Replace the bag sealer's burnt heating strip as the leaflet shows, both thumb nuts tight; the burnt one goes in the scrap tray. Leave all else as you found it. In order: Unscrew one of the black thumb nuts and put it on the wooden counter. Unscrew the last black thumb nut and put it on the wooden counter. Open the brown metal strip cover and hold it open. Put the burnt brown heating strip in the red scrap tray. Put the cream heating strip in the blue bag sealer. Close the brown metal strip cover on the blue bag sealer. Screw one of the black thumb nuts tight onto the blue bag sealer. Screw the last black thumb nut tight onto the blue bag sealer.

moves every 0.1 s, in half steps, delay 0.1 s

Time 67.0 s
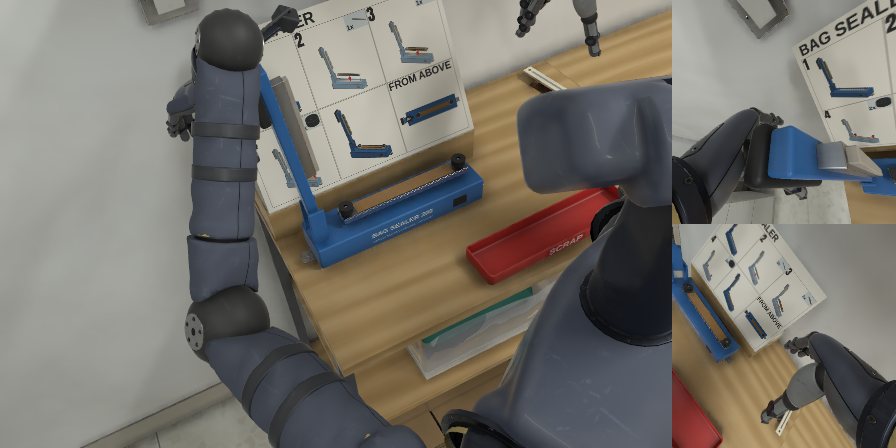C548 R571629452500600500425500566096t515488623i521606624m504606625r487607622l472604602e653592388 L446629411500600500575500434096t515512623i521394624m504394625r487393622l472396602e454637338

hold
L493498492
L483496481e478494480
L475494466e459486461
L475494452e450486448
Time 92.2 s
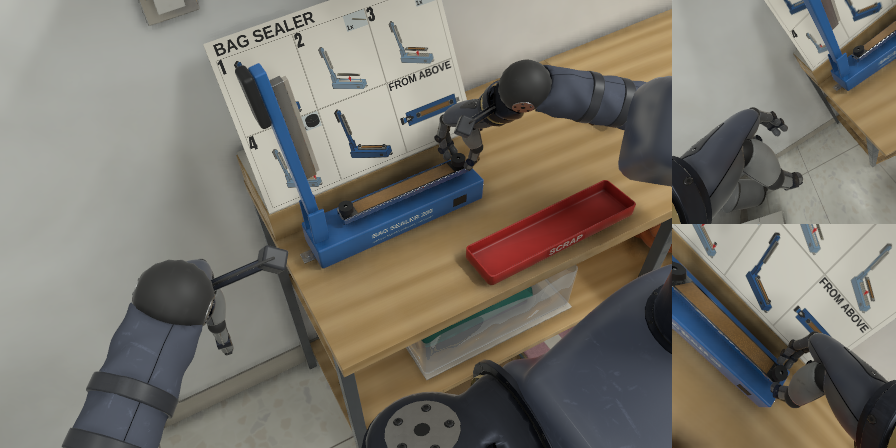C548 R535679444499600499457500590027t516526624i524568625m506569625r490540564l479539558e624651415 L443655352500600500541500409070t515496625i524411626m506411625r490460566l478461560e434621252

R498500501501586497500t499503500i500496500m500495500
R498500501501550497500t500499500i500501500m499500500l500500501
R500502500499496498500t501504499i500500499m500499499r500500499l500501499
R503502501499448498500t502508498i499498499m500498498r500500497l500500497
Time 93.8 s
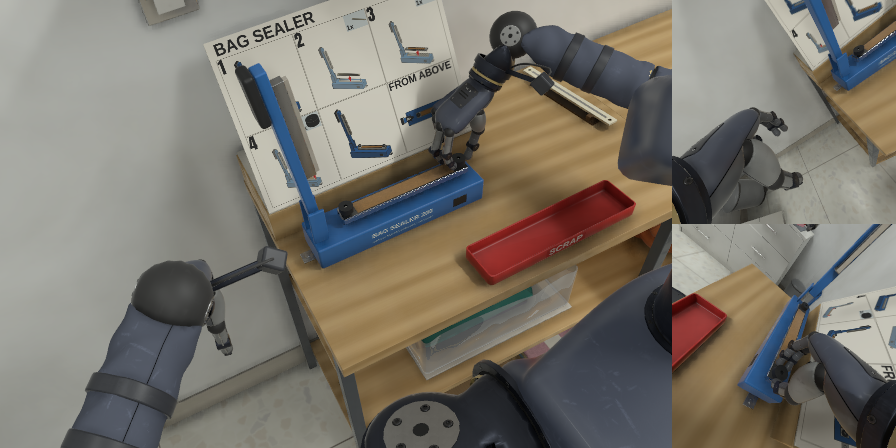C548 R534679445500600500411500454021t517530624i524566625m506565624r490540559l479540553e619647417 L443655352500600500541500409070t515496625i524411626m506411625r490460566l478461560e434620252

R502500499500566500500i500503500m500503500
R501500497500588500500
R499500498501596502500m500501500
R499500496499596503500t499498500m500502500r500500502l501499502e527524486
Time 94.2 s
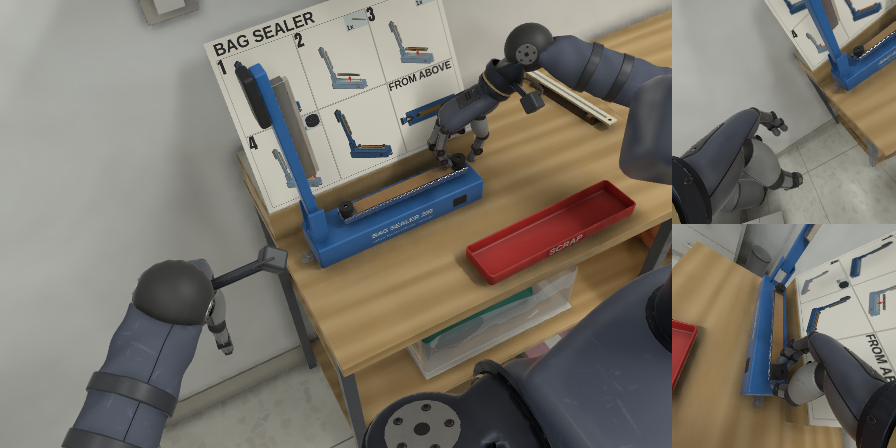C548 R535680445501600501401501513026t517527624i524569625m506568624r490540560l478540554e630648415 L443655352500600500541500409070t515496625i524411626m506411625r490460566l478461560e434620252

R499500496498596501500t498497501m500502501r500500504l501498503e490556484
R497500499500604500500r500500504
R498500501500610500500t499500500i500501500r500500505l500500504e453528499
R497498499500610500500t500506499i499499500m500498499r500500502
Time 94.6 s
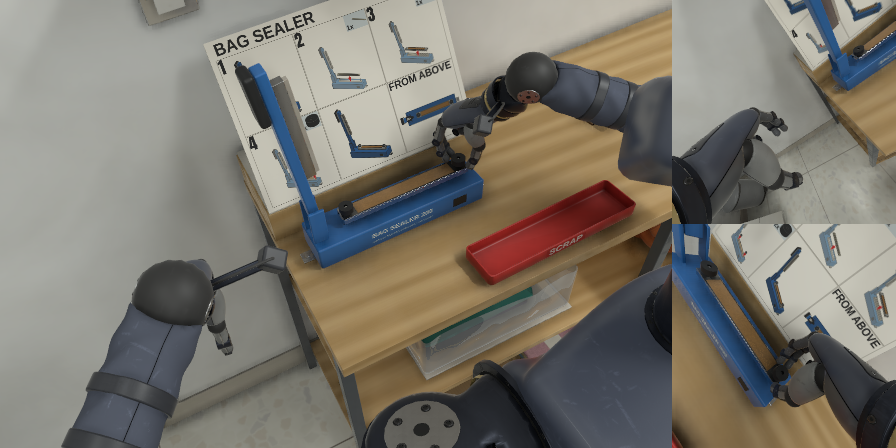C548 R535680445500600500438500578030t515525625i524569625m506570625r490540564l479538557e626657413 L443655352500600500541500409070t515496625i524411626m506411625r490460566l478461560e434621252

R499500498499604498500t500506500i500497501m500495500r500500502
R500500500501588497500
R499500498501564497500t500498500i500496500m500496500
R499500498499534498500t501502500i500499500m500500499
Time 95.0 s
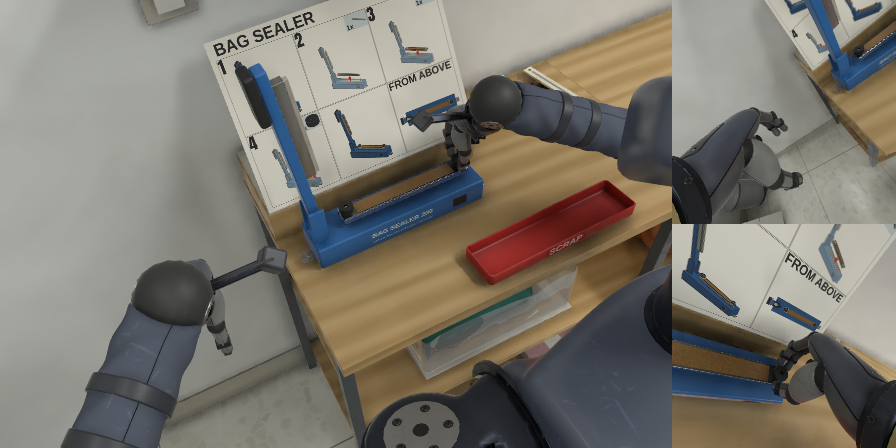C548 R534679444499600501497499600023t514528625i524566626m506565625r490540566l479539559e611660414 L443655352500600500541500409070t515496625i524411626m506411625r490460566l478461560e434621252

Rt501507498i499498499m500499499r500501499l500500499
Rt501510498i499497499m500497499r500500497l501500497
Rt500505499i500499500m500499500
R501500502499492498500t500505499i500499500m500498500r500500497
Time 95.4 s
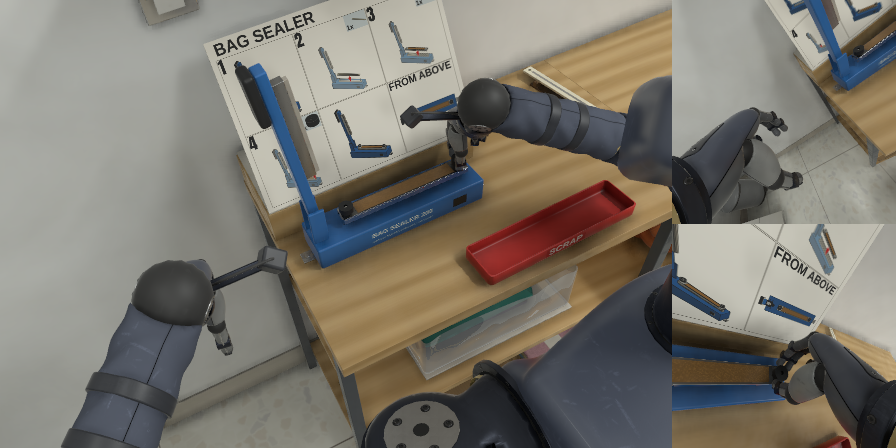C548 R534679444500600500502500600020t515530624i523565625m506565625r490540564l479539557e610660414 L443655352500600500541500409070t515496625i524411626m506411625r490460566l478461560e434620252

R501500502499468498500t500506498i500498499m500498499r500500497l500500498
R501500502500440500500t500507498l500500498
R503500501500414500500r500500497l501501498e576488499
R503500501498398501500t500508498i500498500r500500497l501501498
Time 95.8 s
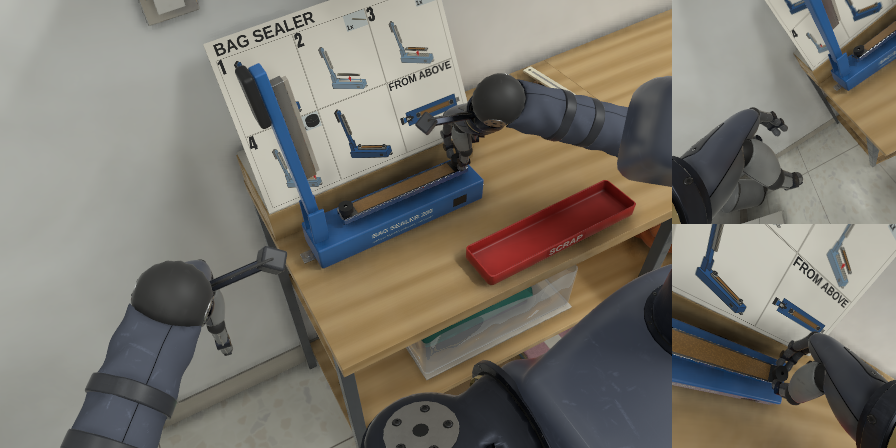C548 R534679444501600500461500592020t516530624i524565625m506565624r490540561l479539555e620658413 L443655352500600500541500409070t515496625i524411626m506411625r490460566l478461560e434621252

R501500502498394501500t500509497i500497499m500497499l500501498
R501500502499394503500t500510497i499496499r500501498l500501498
R501500502499396503500r500501498e526478502
R501500504499398503500i499496499m500496499l500501499
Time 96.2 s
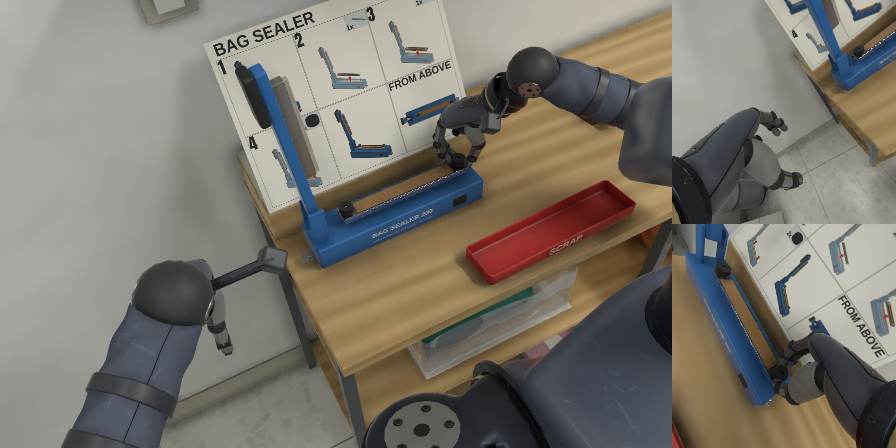C548 R535680444501600500407501538020t516531624i523565625m506565624r490541558l479540552e629654413 L443655352500600500541500409070t515496625i524411626m506411625r490460566l478461560e434620252

R501500504501398502500r499501499l500501499
R499500503501398502500t499508498
R499500503498408501500t499503500i500498500m500498500r500501500
R499500503498426501500t500499500i500501500m500501500r501499500l500499501
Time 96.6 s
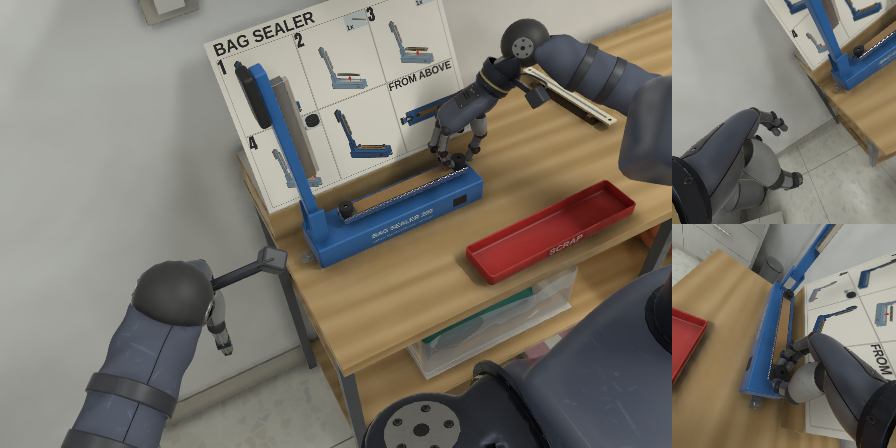C548 R535679445501600501406501466020t516531624i524566625m506565625r490541557l478541551e620652416 L443655352500600500541500409070t515496625i524411626m506411625r490460566l478461560e434620252

R500500500498476501500t500498500i500502500m500502500
R500500500500530500500t500497500i500503500m500504500
R502500499500570500500m500503500
R501500497500594500500t499498500i500501500r500500501
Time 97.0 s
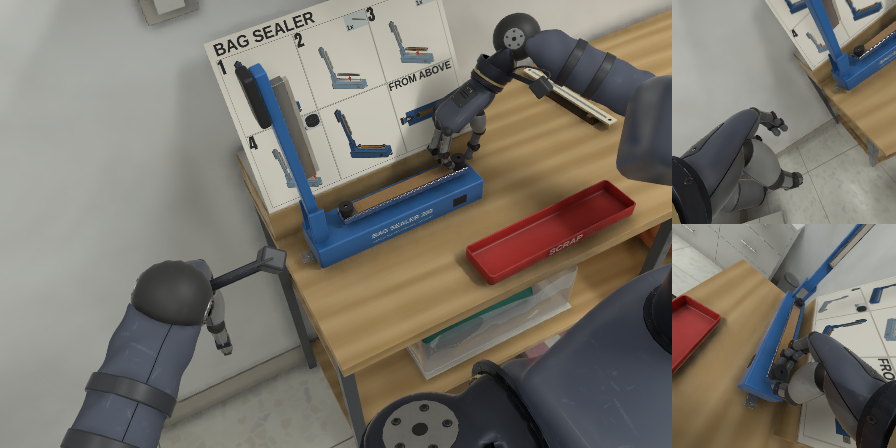C548 R535679445501600500402501479026t517528624i524569625m506568625r491540557l478540552e622653415 L443655352500600500541500409070t515496625i524411626m506411625r490460566l478461560e434620252

R499500496500602500500t499497500r500499502l500500502e545524482
R499500496500604500500t499497500m500501500r499501505e514544480
R499500498500606500500i500501500r499500505l501499505
R499500498500608500500t499500500r499500507l501498505
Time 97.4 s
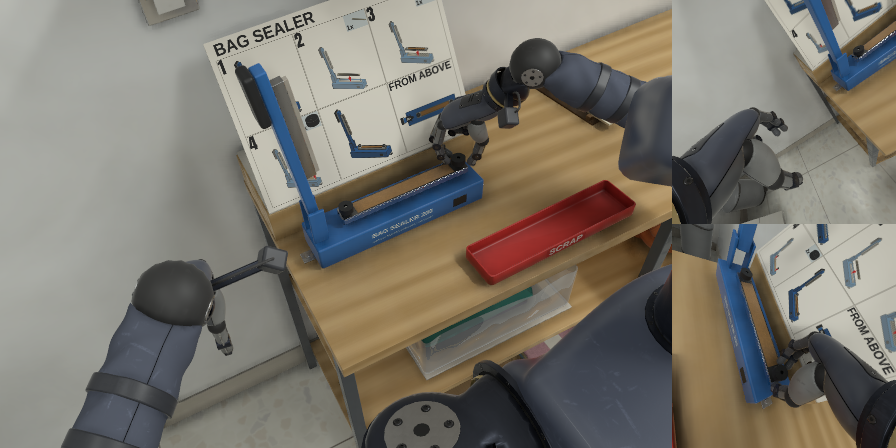C548 R535680445501600500416501554029t516525624i524569625m506569625r490541561l478540555e627659412 L443655352500600500541500409070t515496625i524411626m506411625r490460566l478461560e434621252

R497500499500610500500t499503500i500500501m500499500l501499505
R497500499500610500500t500507499i500497500m500497500r500500501l500500501
R498500501502600499500t500504500i500496500m500496500r500500501l500500501
R498500501501580497500i500494500m500496501
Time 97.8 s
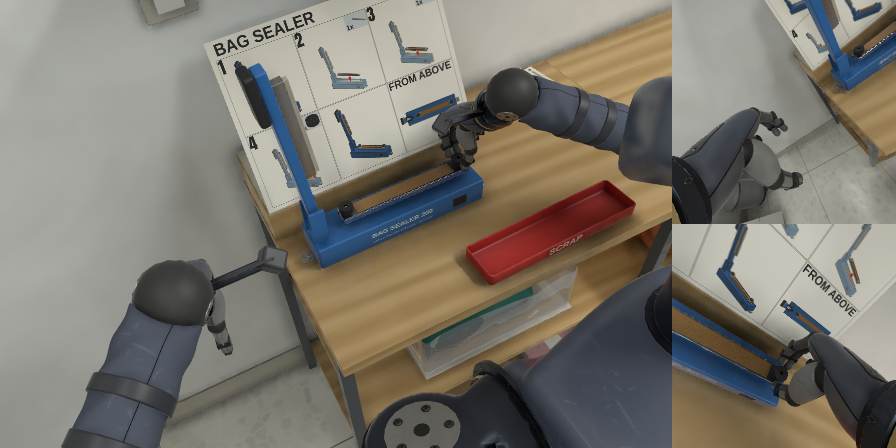C548 R534679445499600500479500598024t515528624i524567625m506567625r490540565l479539559e615662412 L443655352500600500541500409070t515496625i524411626m506411625r490460566l478461560e434621252

R500500500499534498500t501499500i500499500m500501500r500500501l500500501
R500500500499480496500t501504499i500499500m500500499r500500499l500501500
R502502499499436496500t502509498i499498499m500498499r500500497l501500498
R502502499499406498500t501506499i500499500m500499500l501500497
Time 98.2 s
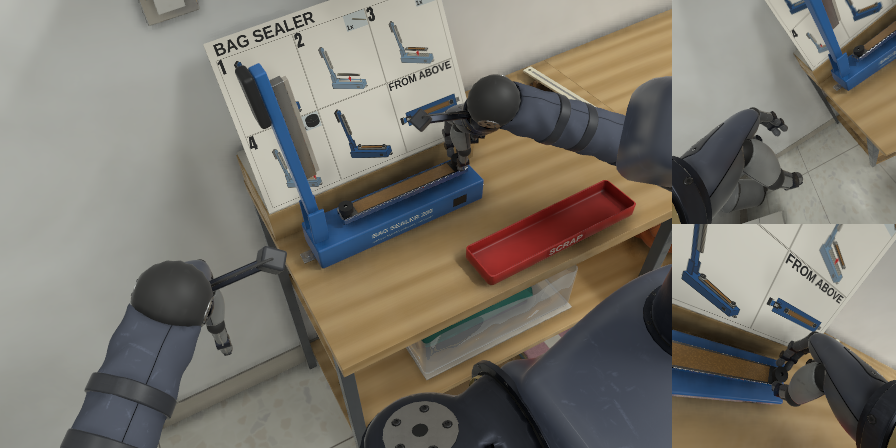C548 R534679444500600500473500596022t515529624i524565625m506566624r490540565l479539559e615662412 L443655352500600500541500409070t515496625i524411626m506411625r490460566l478461560e434621252

R504502501500392500500t500506499i500499499m500499500r500500497l501500497
R503500503498390501500m500499499r500500497l501500497
R503500503498390501500t499506498i499497499m500498499r500500497
R501500504499392503500t499507498i499496499m500497499r500500497l500500498
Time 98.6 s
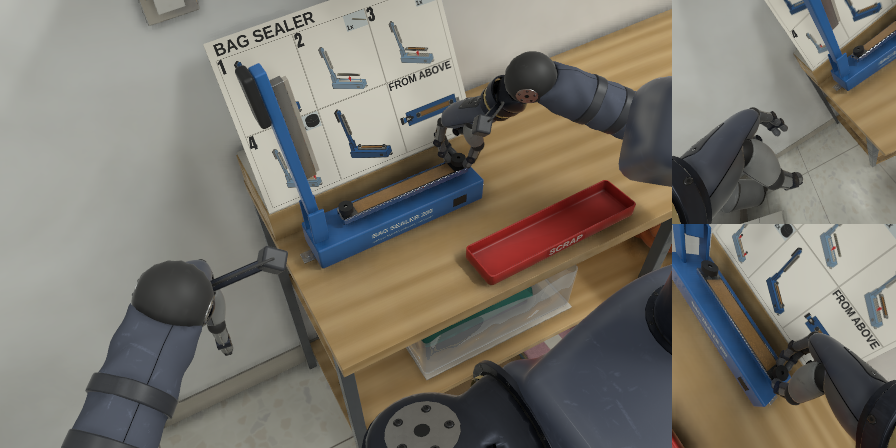C548 R535679444501600500411501546020t517531624i524565625m506565624r490540561l479539555e627659412 L443655352500600500541500409070t515496625i524411626m506411625r490460566l478461560e434621252

R501500504499394503500r500501497l500500498
R499500504500394500500t498508498i500494499m500496499l500500498
R499500504500402500500t499504499i500497499m500498499r500500499l500500499
R499500503499418503500t499500500i500499500m500500499r500499501l500500501
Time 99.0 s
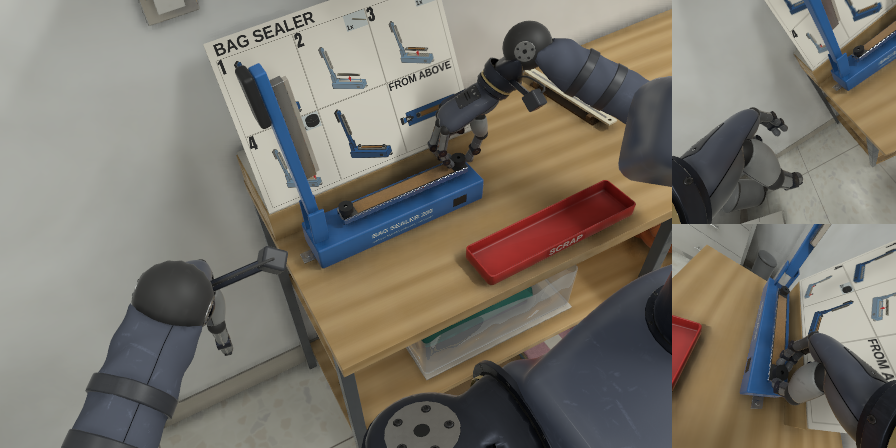C548 R535679445501600501404501472019t517531624i524565625m506565624r490540559l479539553e620655415 L443655352500600500541500409070t515496625i524411626m506411625r490460566l478461560e434621252

R501500502498454501500t500498500i499502500m500502500
R500500500498508501500t500497500i499503500m500503500
R500500500500556500500r500500501
R502500499500586500500m500501500
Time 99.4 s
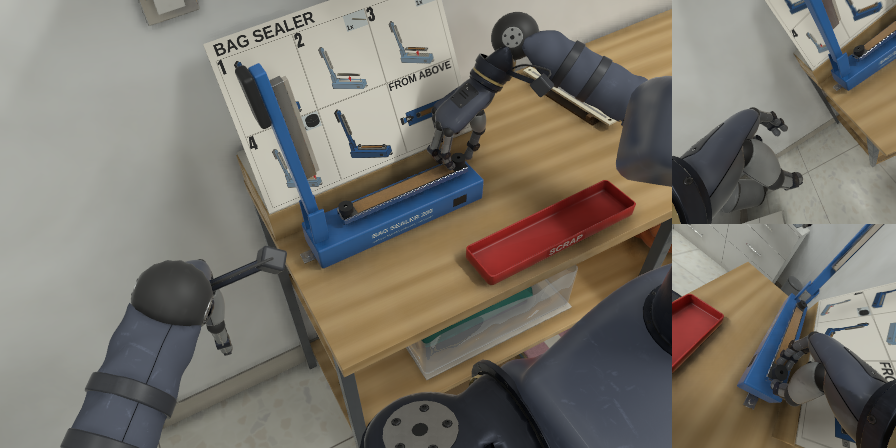C548 R534680445500600500404500472025t517528624i523568625m506568624r490539560l479539554e620656415 L443655352500600500541500409070t515496625i524411626m506411625r490460566l478461560e434621252

R501500497500600500500
R499500496500604500500e530526483
R499500496498604501500t500499500
R499498498498606501500t499498500r500500502l501500502e483524493
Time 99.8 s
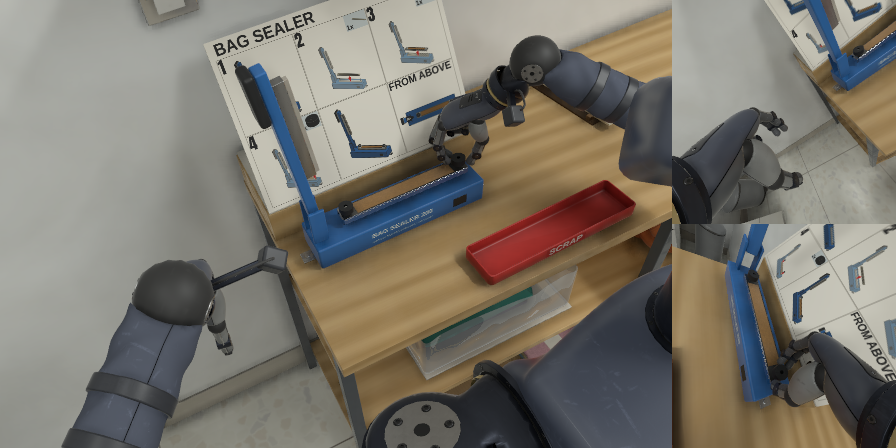C548 R535680445501600500412501547026t517528624i523569625m506568624r490539560l479539554e627660411 L443655352500600500541500409070t515496625i524411626m506411625r490460566l478461560e434621252

R499498498500610500500t498499500i501501500m500502501r500501506l500500505
R497500499502612499500t498504500i501499500m500500501r500501504l500500504
R496500501502606499500t499502501i501497500m500497501r500501504l500500503
R498500501499586498500t499502501
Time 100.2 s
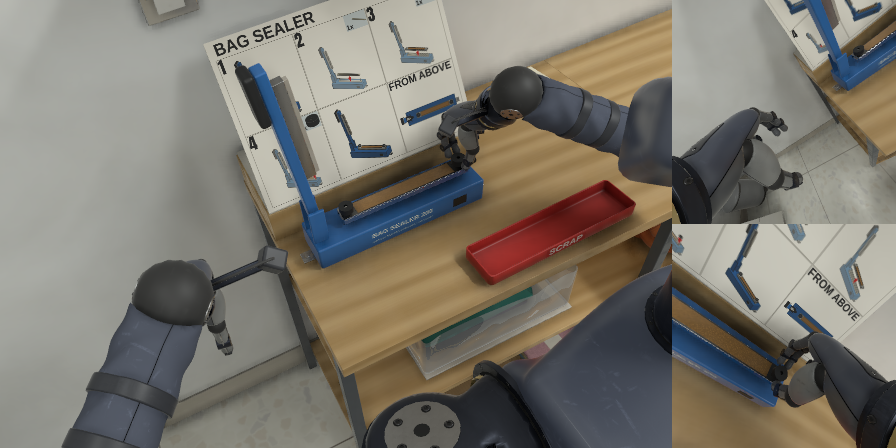C548 R534679445499600500473499596025t515528624i524568625m506568625r490540565l479539559e615664411 L443655352500600500541500409070t515496625i524411626m506411625r490460566l478461560e434621252

R498500501499564498500t500498500i500496500m500496500
R500502500499534498500t501502499i500501500m500500499
Rt502507498i499499500m500499499r500500498l500500499
Rt502512497i499498499m500497498r500500497l501500497
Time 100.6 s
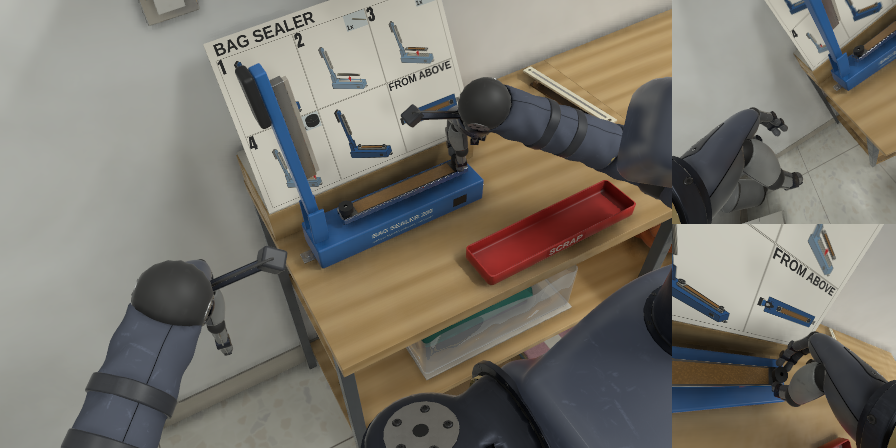C548 R534679445499600500502500600024t514527624i524566625m506565624r491540566l479539559e607665411 L443655352500600500541500409070t515496625i524411626m506411625r490460566l478461560e434621252

R500500500t501512497i499496499
Rr499500497
R501500502499492498500r499500497l500500497
R501500502499468498500
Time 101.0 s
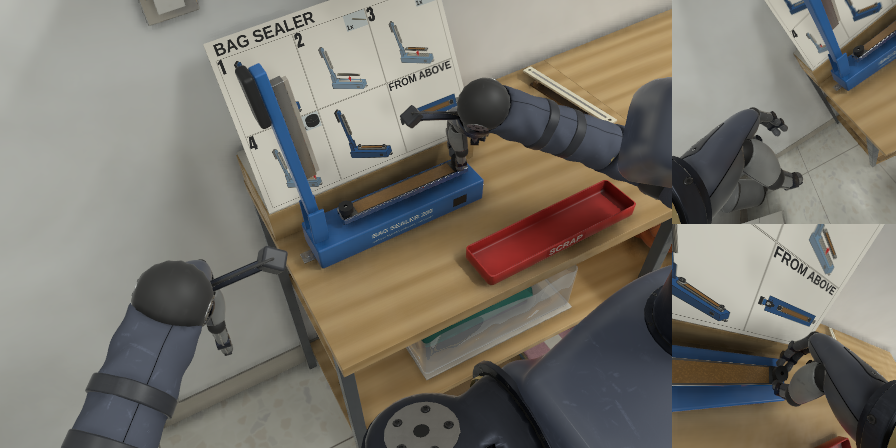C548 R534679444500600500500500600020t514529624i523565625m506564624r490540562l479539556e608665411 L443655352500600500541500409070t515496625i524411626m506411625r490460566l478461560e434621252

R501500502500440500500r500500497e554490502
R501500502498414501500r500501497l500501498
R503500501498396501500l501501498
R501500502500390500500r500501497
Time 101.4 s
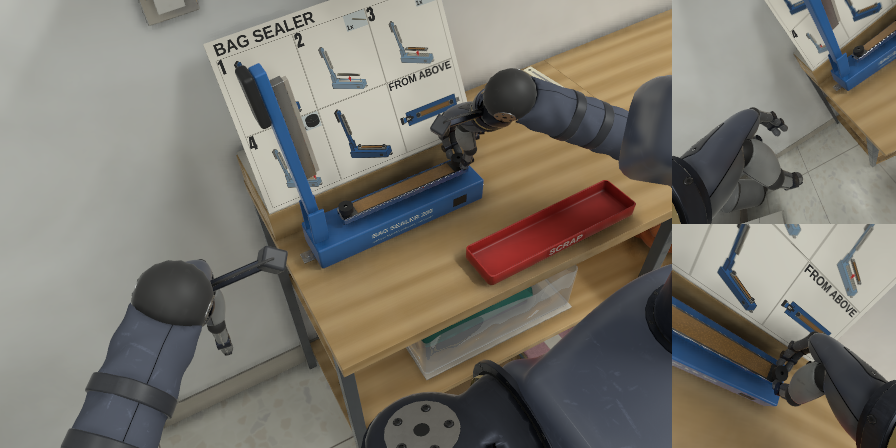C548 R535680444501600500444501583020t515530624i523565625m506564624r490541559l479540553e621663411 L443655352500600500541500409070t515496625i524411626m506411625r490460566l478461560e434620252

R501500502500390500500m500497500l500501498
R501498502499392503500i500496499r500501498
R501498504499392503500t500509498
R501500502499390503500
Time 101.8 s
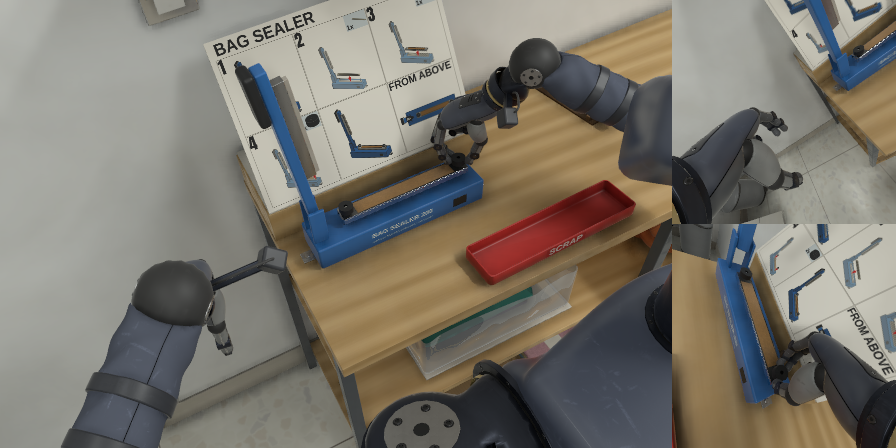C548 R535679445501600501401501517020t516531623i524566625m506564625r490542557l478541551e625659412 L443655352500600500541500409070t515496625i524411626m506411625r490460566l478461560e434620252

R501500502498394501500t500506499i500497499l500501500
R500500500498410501500t500501500i500499500m500499500l500501500
R500500500498440501500t500498500i500501500m500501500l500499500
R502500499500494500500t500497500i500502500m500502500l500499500
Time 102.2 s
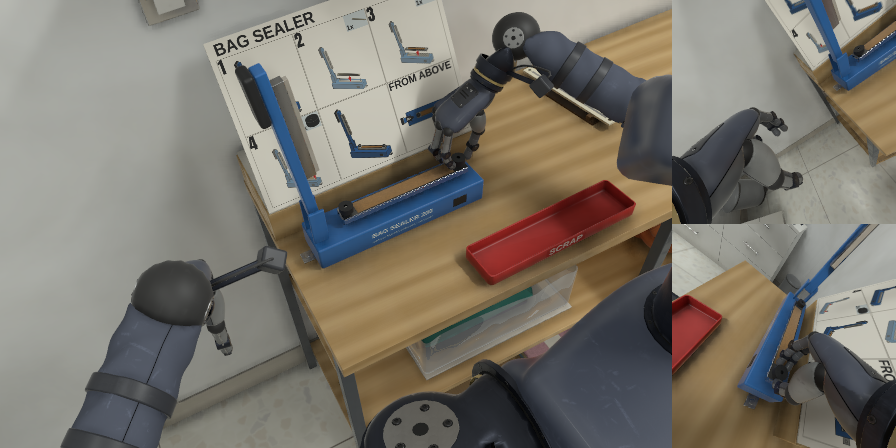C548 R534679445500600500411500454021t516530624i524567625m506565625r490542556l478542551e615655415 L443656352500600500541500409070t515496625i524411626m506411625r490460566l478461560e434620252

R502500499500546500500i500503500m500503500
R502500499500582500500
R499500498500600500500i499500500
R499500498501606502500t500498500m500502500r500498503l501499503
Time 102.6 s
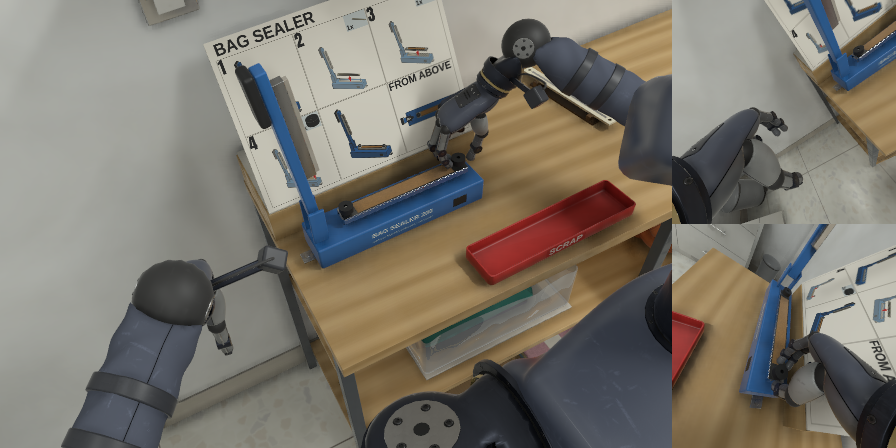C548 R535680445501600500400501505026t516528624i524569625m506567625r490542556l478541551e624658413 L443655352500600500541500409070t515496625i524411626m506411625r490460566l478461560e434620252

R499498498501606502500t499497500i500500501r500499506
R499498498500606500500i500501500m500502500r500499506l501499506
R497500499500608500500t500499500r500500507l501499506
R497502499500610500500t500504500i500498500m500498500r500500504
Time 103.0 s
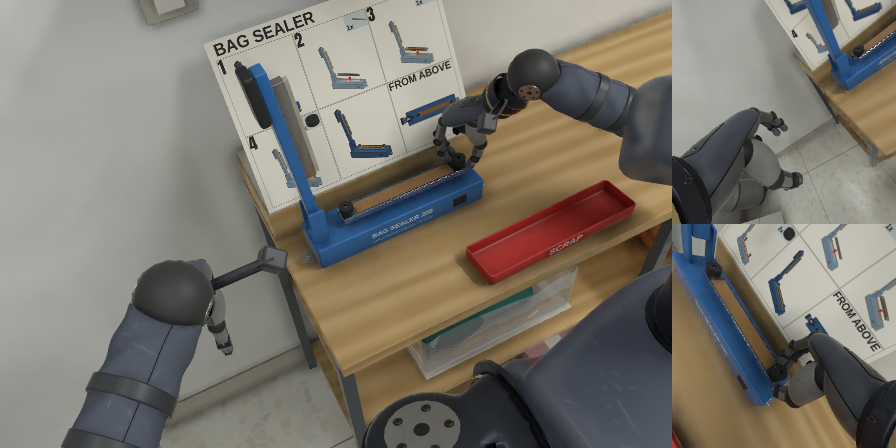C548 R535679445500600500427500568029t515525624i523569625m506569625r490540562l479539556e627660411 L443655352500600500541500409070t515496625i524411626m506411625r490460566l478461560e434620252

R497500499500608500500t500502500i500497500r500500503l500500503
R497498499499592498500t500503500i500496500m500496500
R497498499501566497500t500498500i500495500m500496500
R500500500501512497500t500501500i500499500m501500500
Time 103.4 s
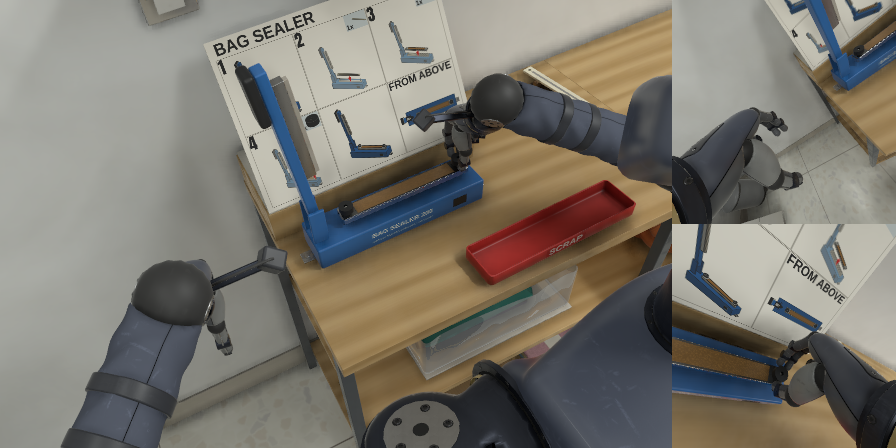C548 R534679445499600500490500600024t515527624i523566625m506566625r490540566l479539560e613663412 L443655352500600500541500409070t515496625i524411626m506411625r490460566l478461560e434620252

R500502500499460498500t501505499i500498499m500499499r500500498l500500499
R503502501497422499500t501511498i500496499m500497499r500500497l501500497
R503500501499400498500t501511498
R503500501500390500500r500500497
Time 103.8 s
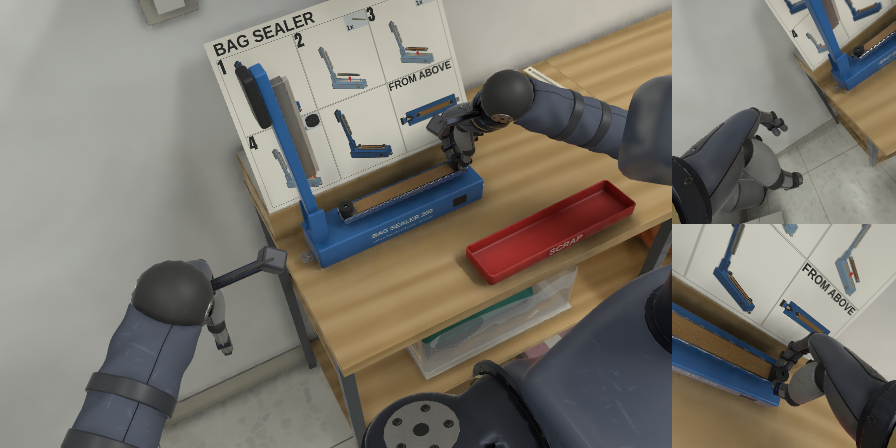C548 R534679444501600500448501585020t517529624i524564625m506565624r490540563l479539557e621662412 L443655352500600500541500409070t515496625i524411626m506411625r490460566l478461560e434620252

R503500501498390501500t499510498i499495499m500496499r500500497l501500497
R503500503498392501500
R503500503499392503500i499494498m500495498r500500497
R501500504499394503500t498509497r500500497l500500498
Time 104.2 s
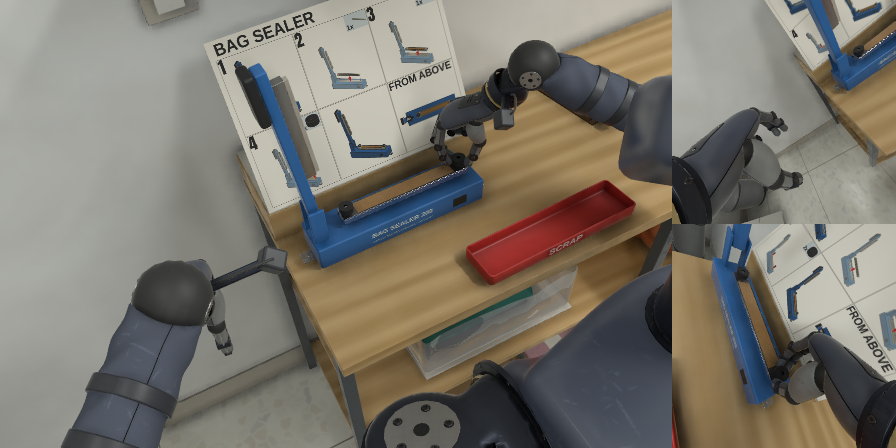C548 R534679444502600500405501530019t517530624i524564625m506565625r490540561l480539555e627659412 L443655352500600500541500409070t515496625i524411626m506411625r490460566l478461560e434620252

R501500504499396503500t498508498m500495499r500500498
R501500504499408503500t499503499i500498500m500498500r500501500l500500499
R501500504498426501500t500499500i500501500m500501500r500500502l500500501
R501500502500476500500t500498500i500502500m500502500
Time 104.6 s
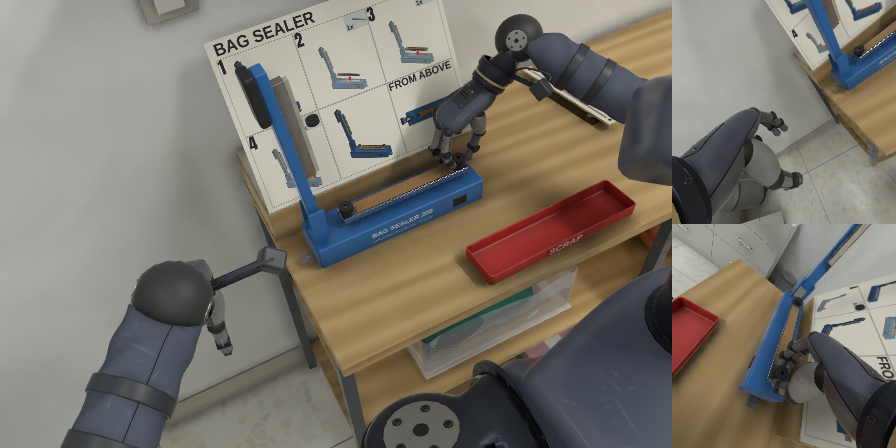C548 R534679445500600500411500455021t517530624i524565626m506565625r491540559l479539553e615654415 L443655352500600500541500409070t515496625i524411626m506411625r490460566l478461560e434620252

R500502500500530500500t500497500i499503500m500503500
R502500499500570500500t499496500i500504500m500504500
R502498499500592500500t500497500i500503500m500502500
R501500497500602500500e547520483
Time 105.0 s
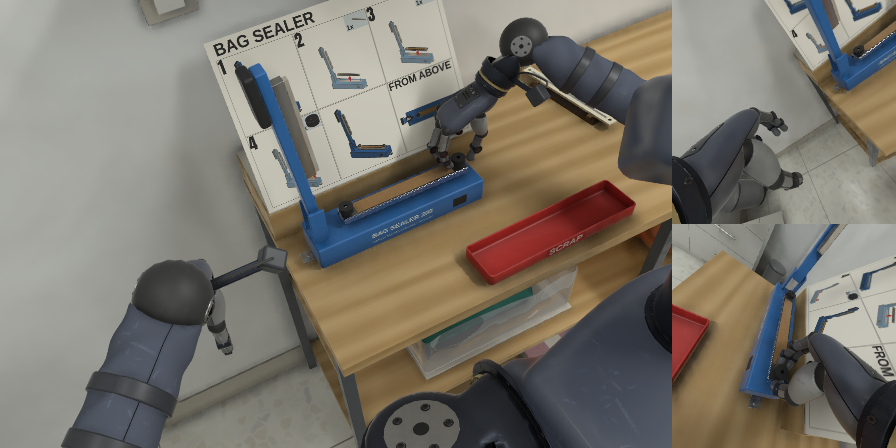C548 R535679445501600501400501497028t517526624i524569625m506569625r491540561l479539554e624657413 L443655352500600500541500409070t515496625i524411626m506411625r490460566l478461560e434620252

R499500496500604500500t500499500r500500501l501500501e522528484
R497498497501606502500t499499500r500500502l500500502
R497500499501608502500t498500500i500499500r499500505l500500505
R498500501500610500500t499503500i500498500m500499500
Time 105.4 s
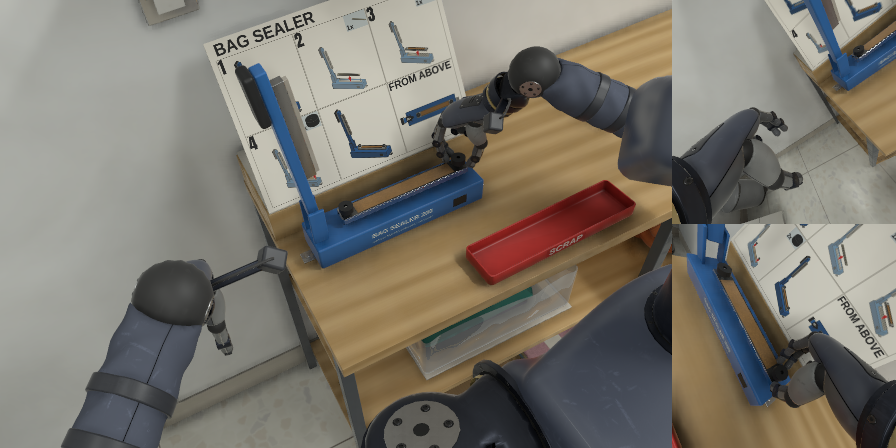C548 R535680445500600500428500570029t516525624i524569625m506569625r491540563l479539557e625662411 L443655352500600500541500409070t515496625i524411626m506411625r490460566l478461560e434621252

R498500501499610498500t500507499i499496499m500497499r499501501l500500501
R497500499499598498500t500504500i500495500m500495500r500500501l500500501
R497500499499580498500t500498500
R500500500499552498500t500501500i500501500m500501500
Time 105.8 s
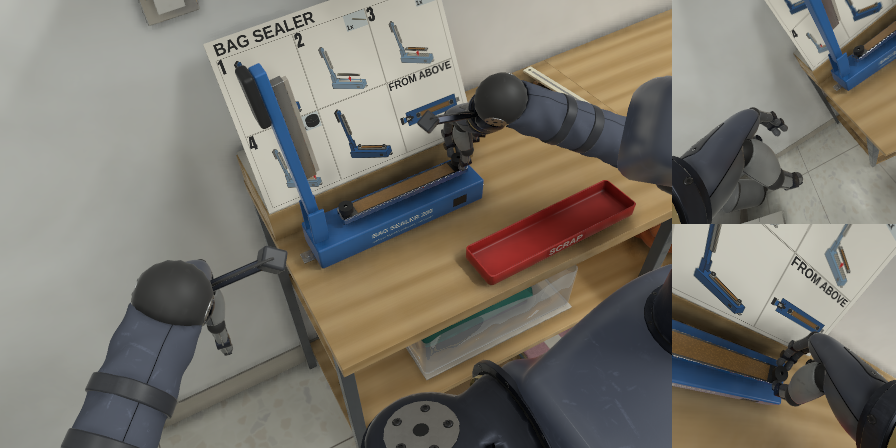C548 R534679445499600500486500599023t515528624i524565625m506565625r490540565l479539559e614664411 L443655352500600500541500409070t515496625i524411626m506411625r490460566l478461560e434621252

R500500500499522498500t501506498i500500499m500500499r500501499l500501499
Rt501511498i499498499m500498499r500500497l501500497
Rm500497499r500500497l501501497
Rt501510498i499496499m500497499r500500497
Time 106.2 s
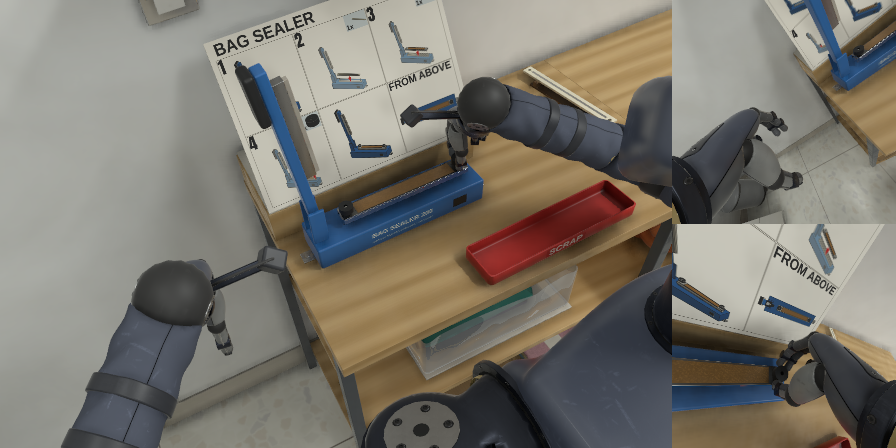C548 R534679444500600500502500600021t515529624i523565625m506565624r490540563l479539557e607664411 L443655352500600500541500409070t515496625i524411626m506411625r490460566l478461560e434621252

R500500500499490498500t501510497m500496499r500500497l501501498
R500502500499474498500i500495499l500500498
R500502500500446500500r500500497l500500498
R502500499500414500500t501510498l500500498
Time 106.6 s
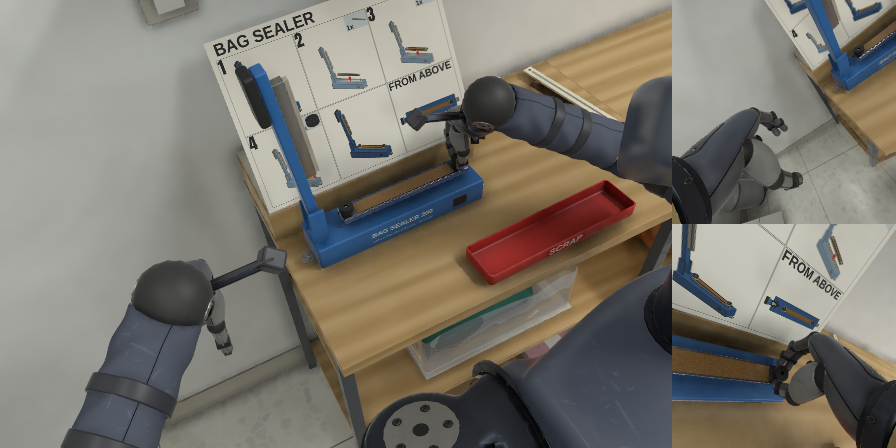C548 R534679444501600500481500598020t515530624i524564625m506564624r490540560l479540555e612664411 L443655352500600500541500409070t515496625i524411626m506411625r490460566l478461560e434620252

R502500499498394501500r500501497l500501498
R502502499498390501500t500509498l500501498
R500502500499392503500
R500500500499394503500r500501498l500501498
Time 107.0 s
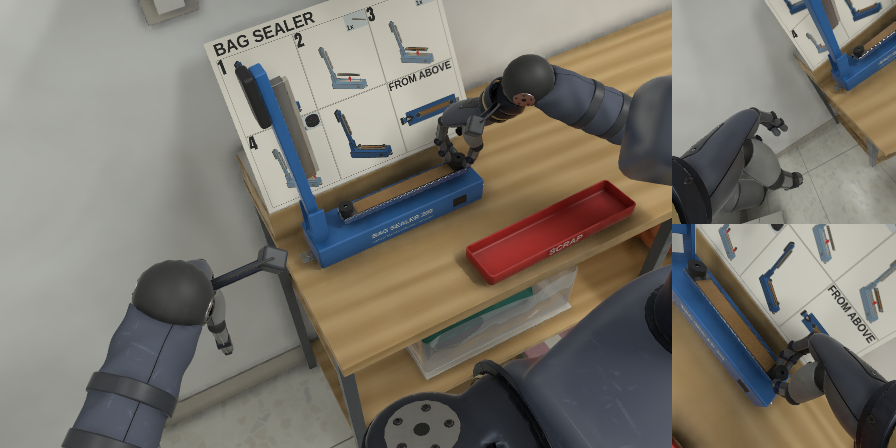C548 R535679444501600500422501562019t516531624i524565625m506564624r490541558l478541552e624662411 L443655352500600500541500409070t515496625i524411626m506411625r490460566l478461560e434620252

R501500502498394501500
R501502502500394500500
R500502500501398502500t499505499i499497500m500498500
R500502500501406502500t500501500i500499500m500499500r500500501l500500501
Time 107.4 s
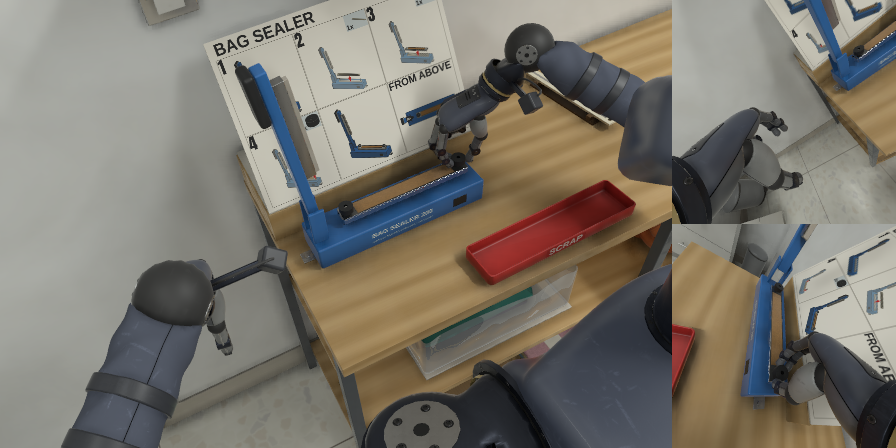C548 R534679445500600500402501479019t516530624i524565625m506564625r490542556l478542551e620657414 L443655352500600500541500409070t515496625i524411626m506411625r490460566l478461560e434620252

R500502500500438500500t500499500i500501500m500501500
R499502498500500500500t500497500i500503500m500503500
R501502497500556500500t500497500i500504500m500504500
R504500499500590500500i500503500
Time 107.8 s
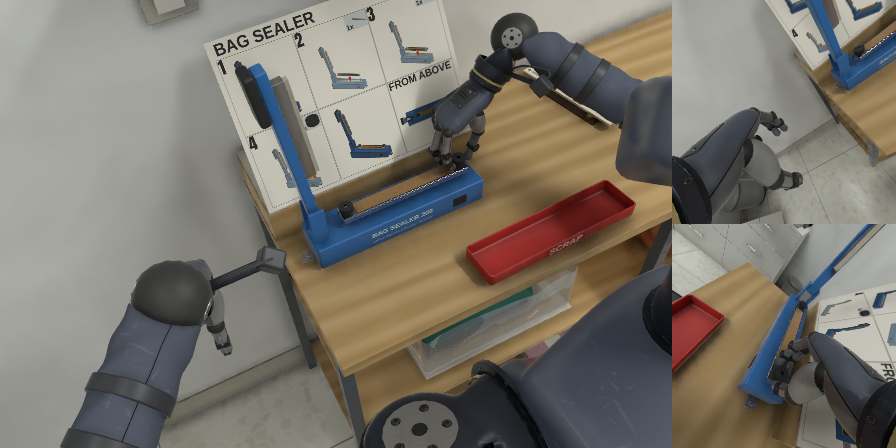C548 R534680445500600500406500465024t516527624i524567625m506566625r490542557l478542552e616656415 L443656352500600500541500409070t515496625i524411626m506411625r490460566l478461560e434621252

R502498499500604500500t500498500r500499501l500499501
R499498498500606500500t499498500m500501500r500499502l501498503
R499500496500604500500t499498500i500501500m500501500r500499506l501497504
R499500498500606500500l501499505
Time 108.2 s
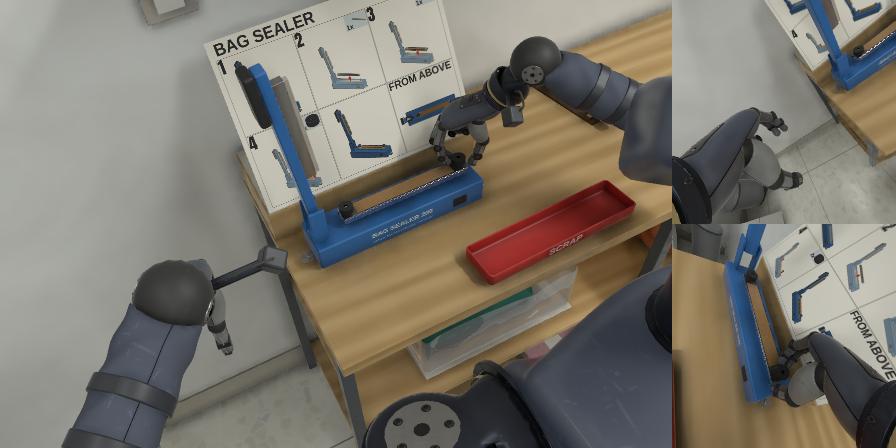C548 R535680444501600500412501548029t515525624i524569625m506569625r490540560l478540554e627660411 L443655352500600500541500409070t515496625i524411626m506411625r490460566l478461560e434621252

R498500501500610500500t500502500i500499500r500500506l500499505
R497500499500612500500t500507499i499497500m500497500r500500502l500500502
R497498499502604499500t500505500i500495500m500496500r500500503l500500502
R497498499501584497500
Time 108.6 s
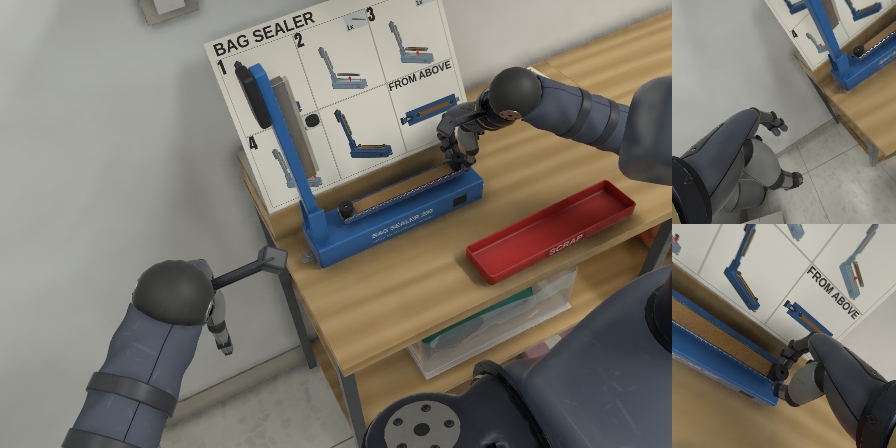C548 R534679444499600500475500597023t515529624i523567625m506567625r490540565l478539559e615663412 L443655352500600500541500409070t515496625i524411626m506411625r490460566l478461560e434621252

R498500501499550498500t500499500i501500500m500501500
R500500500499496498500t500503499i500499499m500499499r500500499
R502500499499448498500t501508498i499497499m500497499r500500497l501500497e547492502
R504500501499414498500t501510498i499495499m500495499
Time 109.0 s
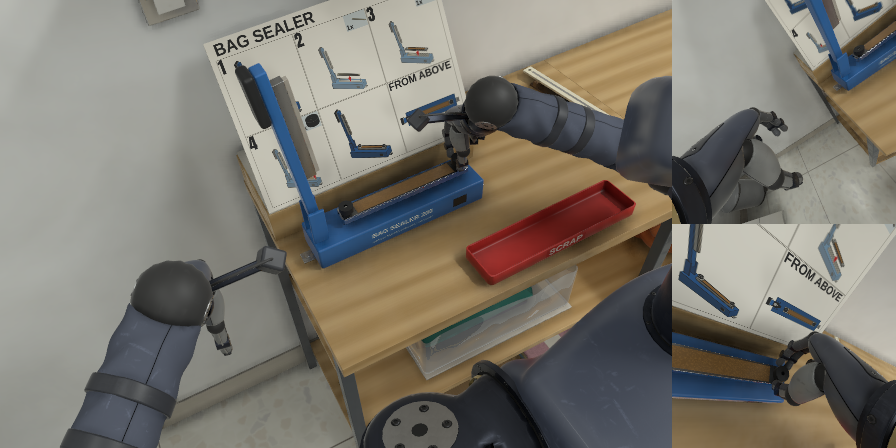C548 R534679444500600500478500597021t516530624i524565625m506566624r490540565l479539559e614663412 L443655352500600500541500409070t515496625i524411626m506411625r490460566l478461560e434621252

R503500501500396500500t500510498r500500497
R503500501500390500500r500500497l501500497
R503500501498390501500i499495499m500495499
R503500501498392501500r500500497
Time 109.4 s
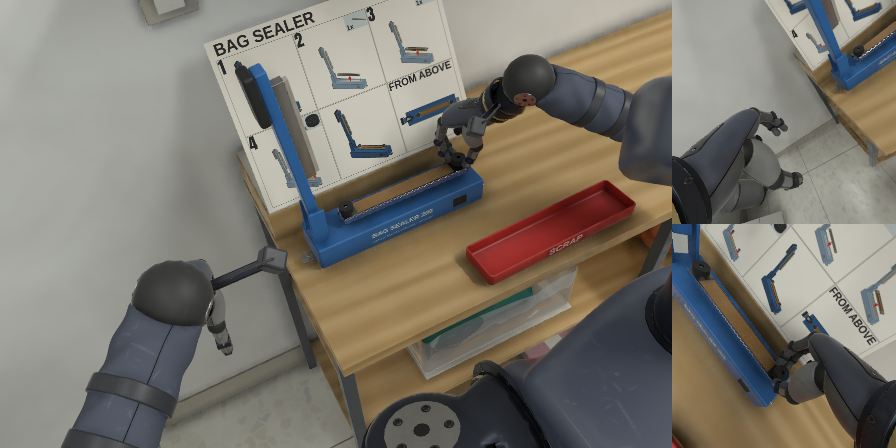C548 R534679444501600500415501552020t517531624i524565625m506566625r491540561l479539555e627659412 L443655352500600500541500409070t515496625i524411626m506411625r490460566l478461560e434620252

R501502502499392503500t498509497r500500497l500500498
R501502502499390503500
R501500502498396501500t499506498i500497499m500497499
R501500502498412501500t500501500i500499500m500499500r500500501l500500501
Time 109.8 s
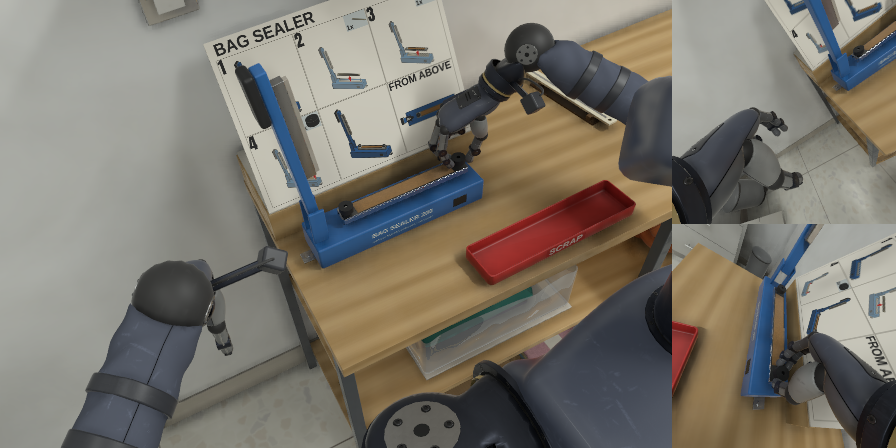C548 R535679444501600501403501476020t516531624i523565625m507565625r491540559l479539553e620656414 L443655352500600500541500409070t515496625i524411626m506411625r490460566l478461560e434620252

R499500503498442501500t500499500i500501500m500501500
R500500500500498500500t500498500i500503500m500503500
R500502500500548500500t499497500i500504500m500504500r500500501
R502502499500582500500i500504500
